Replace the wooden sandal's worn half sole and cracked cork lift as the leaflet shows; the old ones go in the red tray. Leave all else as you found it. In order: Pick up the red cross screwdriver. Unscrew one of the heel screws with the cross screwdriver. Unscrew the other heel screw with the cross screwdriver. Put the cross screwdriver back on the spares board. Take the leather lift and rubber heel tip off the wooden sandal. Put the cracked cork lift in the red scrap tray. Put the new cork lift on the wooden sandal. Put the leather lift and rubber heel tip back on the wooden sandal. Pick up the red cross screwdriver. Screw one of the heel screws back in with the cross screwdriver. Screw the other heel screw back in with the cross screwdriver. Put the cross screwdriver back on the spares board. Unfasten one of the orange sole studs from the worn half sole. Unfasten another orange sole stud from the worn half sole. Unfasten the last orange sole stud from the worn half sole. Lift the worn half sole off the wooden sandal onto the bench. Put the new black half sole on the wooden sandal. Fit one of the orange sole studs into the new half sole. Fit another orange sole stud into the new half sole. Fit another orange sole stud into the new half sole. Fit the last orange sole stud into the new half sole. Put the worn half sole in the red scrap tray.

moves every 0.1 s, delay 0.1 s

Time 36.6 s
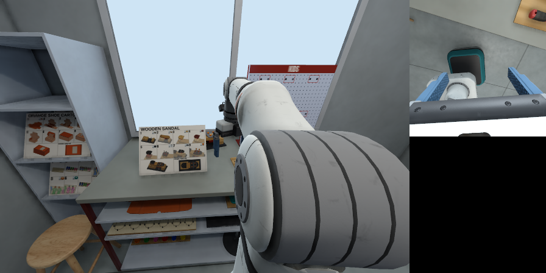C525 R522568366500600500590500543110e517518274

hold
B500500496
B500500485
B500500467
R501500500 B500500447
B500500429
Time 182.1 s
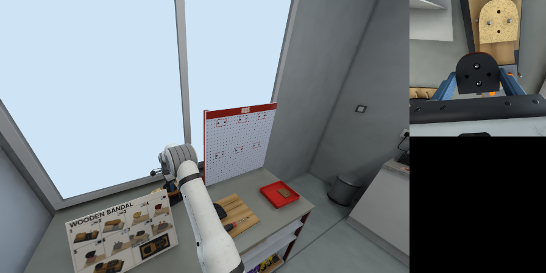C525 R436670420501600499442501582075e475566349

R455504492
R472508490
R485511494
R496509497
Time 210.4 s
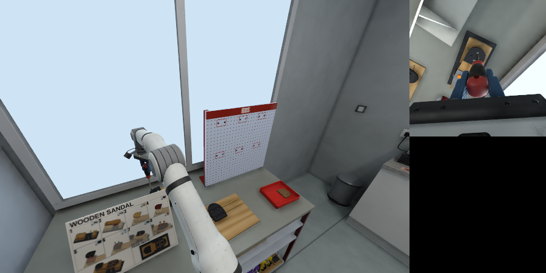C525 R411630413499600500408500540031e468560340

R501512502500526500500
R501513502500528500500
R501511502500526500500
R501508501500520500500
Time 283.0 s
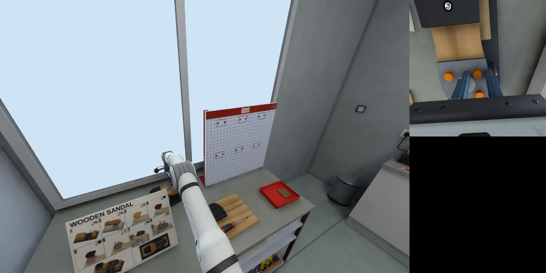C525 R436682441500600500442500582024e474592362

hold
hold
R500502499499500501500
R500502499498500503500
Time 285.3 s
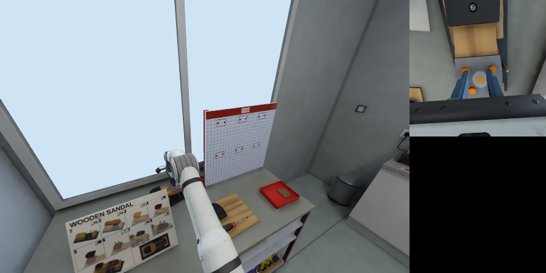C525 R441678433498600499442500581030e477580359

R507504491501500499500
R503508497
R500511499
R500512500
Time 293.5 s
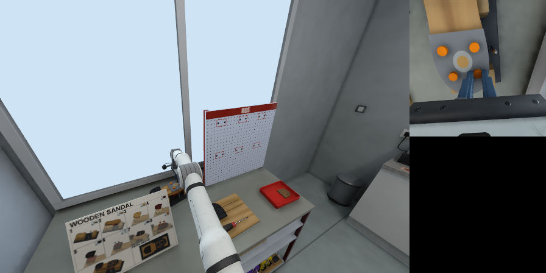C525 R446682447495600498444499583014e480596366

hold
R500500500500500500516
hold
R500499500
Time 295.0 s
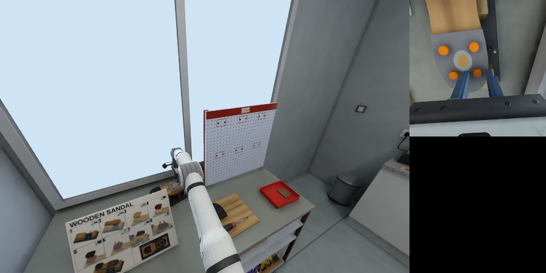C525 R446680447495600497444500583030e481595365

R496485477503499496540
R497493480502500498540
R499499490500500499540
R500500497500500500540
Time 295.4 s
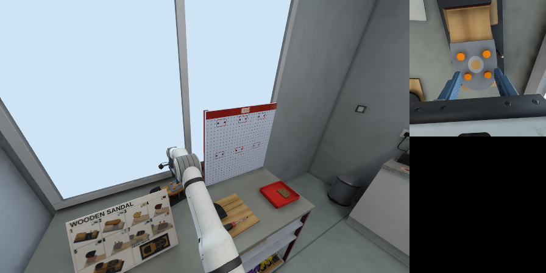C525 R445674439499600500443499582064e479581360

R500500499500500500537
hold
hold
hold
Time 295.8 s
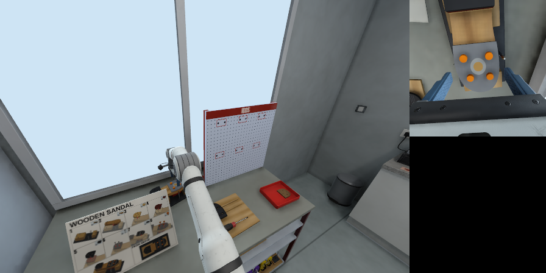C525 R444674438499600501443499582100e479579359

hold
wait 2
R501506500
R501513500
R501519500499499499500
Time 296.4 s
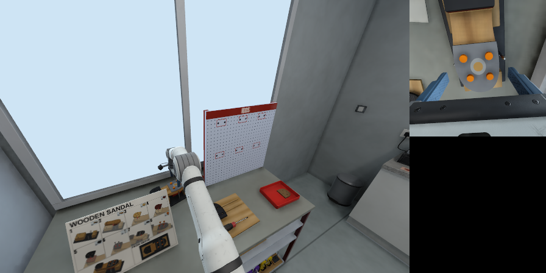C525 R444674438499600501443499582110e479580360

R500520501
R500517500500499500500
R500513500
R501506500
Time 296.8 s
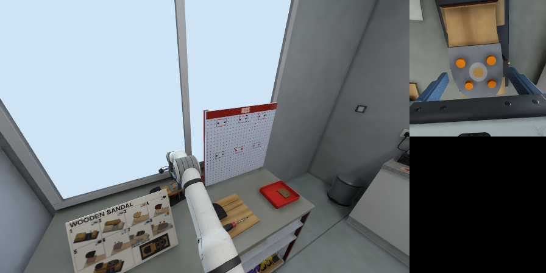C525 R445682438500600500442500582110e479585361

hold
hold
R500500499500500500460
R500500500500500500460
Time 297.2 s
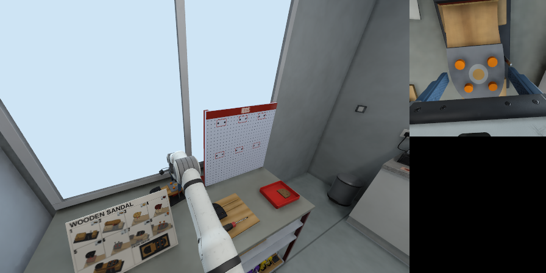C525 R445684439500600500442500582110e479585361

R500500500500500500460
R500499500500500500460
R500499500500500500460
R500499500500500500490
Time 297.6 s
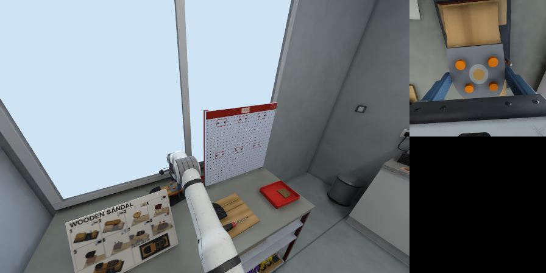C525 R445684439500600500442500581096e479585361

R500499500500500500490
R500499500500500500490
hold
R500500499
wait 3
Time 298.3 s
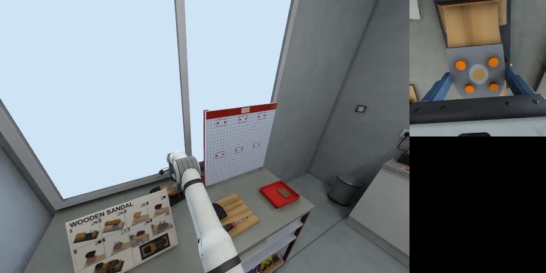C525 R445684438500600500442500581096e479585361

hold
R500494500
R500488500
R500481500
R502478498
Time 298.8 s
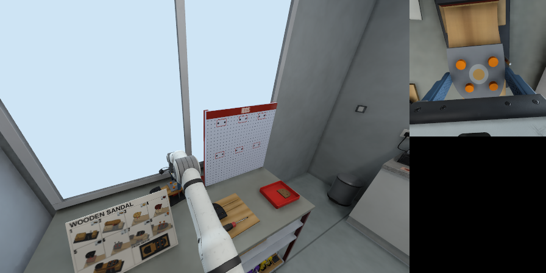C525 R445682438500600500442500581096e479584361

R510476489
R520478478
R532487465
R540499457
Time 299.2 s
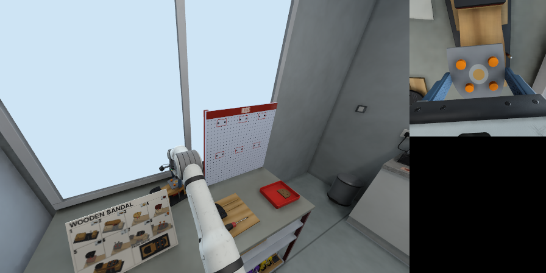C525 R449673434500600500442500582096e482574357

R544510453
R542517455
R534532463
R525547473
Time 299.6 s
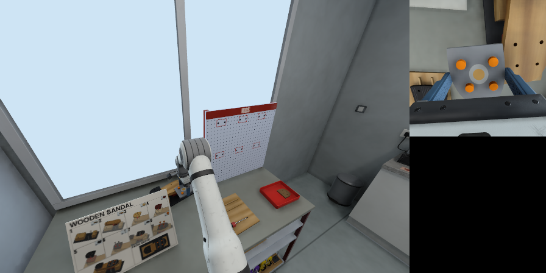C525 R465676417499600500442499581096e489558350

R515554484
R507551492
R503540497
R501529499
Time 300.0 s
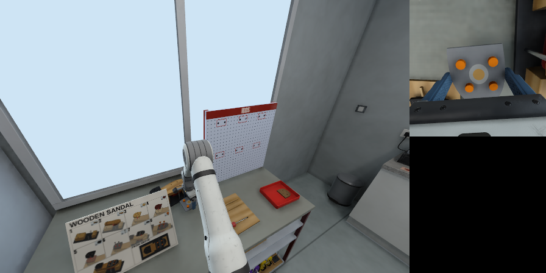C525 R472696409500600499442500581096e490564355

R500517500
R500510500
R500507500
R500507500
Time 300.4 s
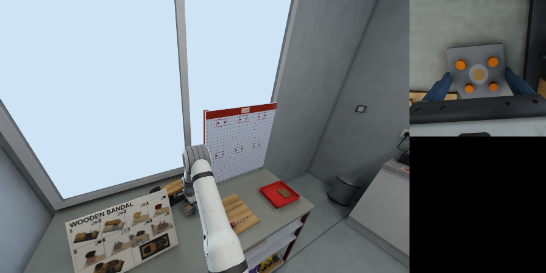C525 R472705409500600500442500581096e489570358

hold
hold
hold
R500500500500501500514
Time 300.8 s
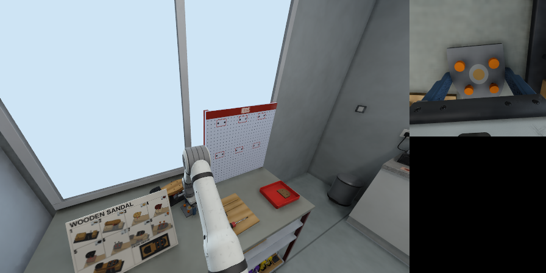C525 R472706409500600500442500581096e489571359

hold
hold
hold
hold
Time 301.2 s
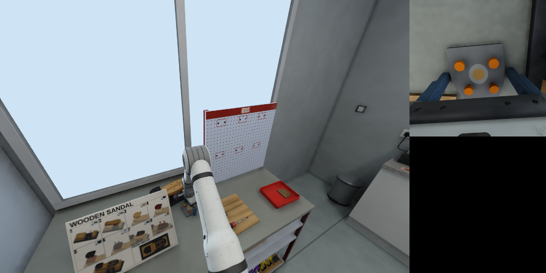C525 R472706409500600500443500582110e489571359

hold
R500498500
R500491500
R501482500500502500500
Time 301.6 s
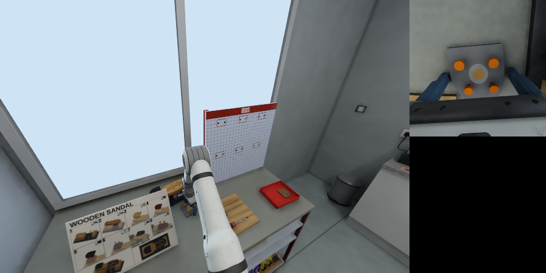C525 R472706409500600500443500582110e489571359

R506475499500511501500
R514475496500523500500
R526482494500534500500
R536490492500541500500
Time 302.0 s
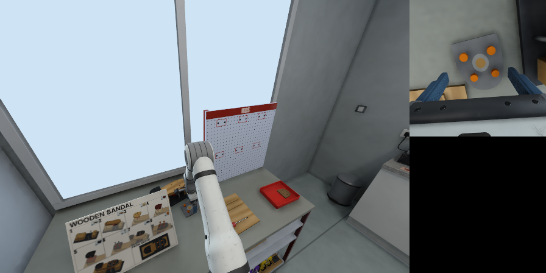C525 R476697408500600500461500592110e492564355

R540495491500544500500
R539495491500545500500
R537496491500545500500
R538496492499545500500
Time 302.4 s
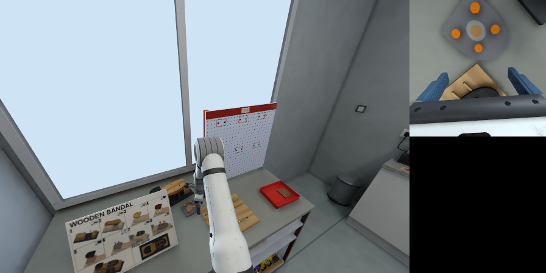C525 R492694405500600500522500598110e500559354

R539497492499544500500
R538496492500542500500
R535496491500535499500
R532496493500528499500
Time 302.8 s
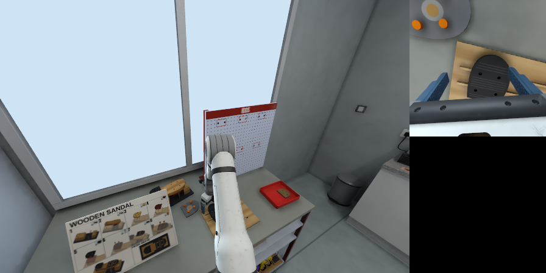C525 R507693402499600500573500568110e510555353

R526497495500520500500
R519498496500513500500
R510499497499506500500
hold
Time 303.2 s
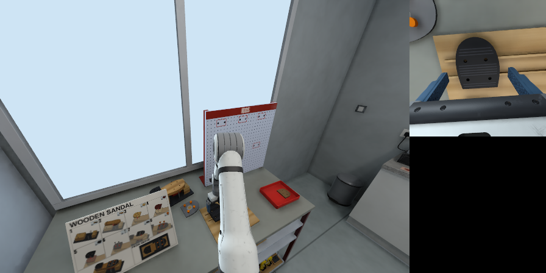C525 R516692400500600500588500547110e516553352

hold
hold
hold
R500506500
R500513500
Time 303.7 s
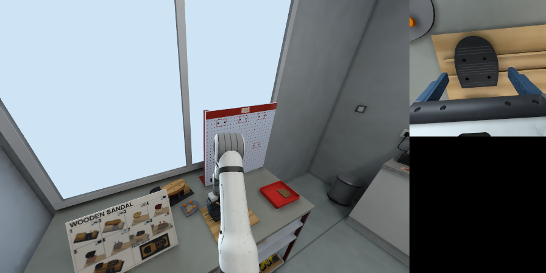C525 R517692400500600500588500547110e517554352

R499520499
R499521499
R499518499
R500513500
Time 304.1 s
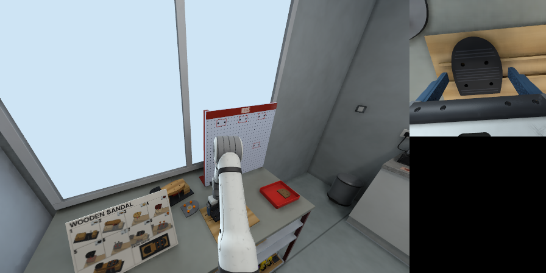C525 R516700399500600499588500547110e516558355

R500507500
hold
hold
R500500500500500500460
R500500500500500500460
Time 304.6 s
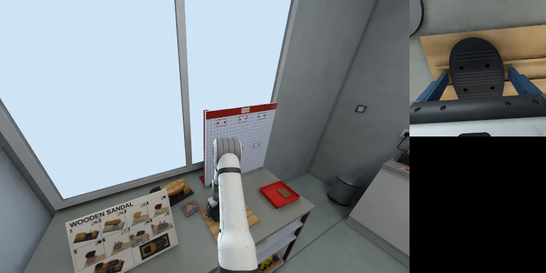C525 R516702399500600500588500547110e516561357

R500500500500500500460
R500499500500500500460
R500499500500500500460
R500500500501500500490
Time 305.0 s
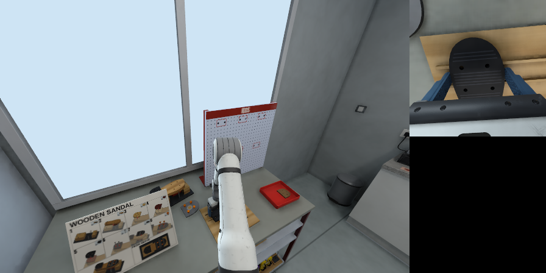C525 R516702399500600500588500547096e516561357

R501500500501500500490
R501500500500500500490
R500500500
hold
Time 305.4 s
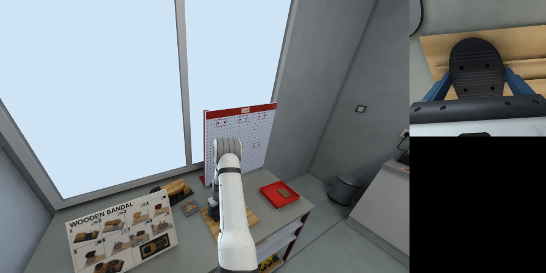C525 R516702399500600500588500547096e517561357

hold
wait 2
R500493500
R498485501500502500500
R487475505500512500500
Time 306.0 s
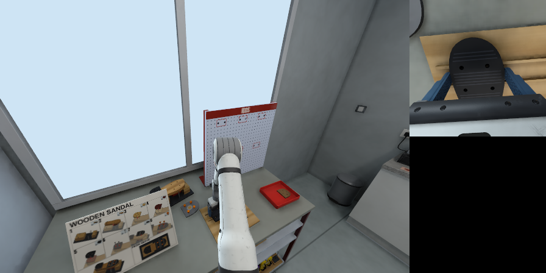C525 R516702399500600500588500547096e516560357

R474470511500523500500
R457472518500535500500
R447477522500543500500
R442482524500547501500
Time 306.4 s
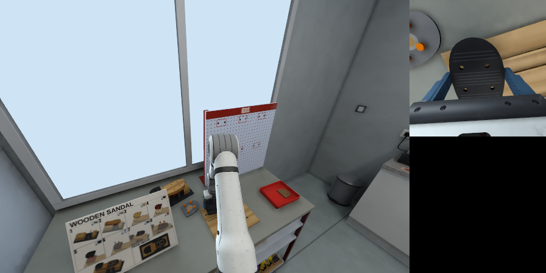C525 R507691404500600500598500520096e511555352

R443483524500548501500
R444484523500548501500
R445484523500546501500
R448485521500539501500
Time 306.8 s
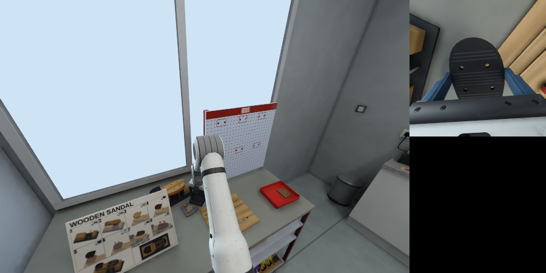C525 R484684413500600500590500455096e498557352

R454486519500530500500
R466489514500520500500
R478493510501512500500
R490497504501505501500
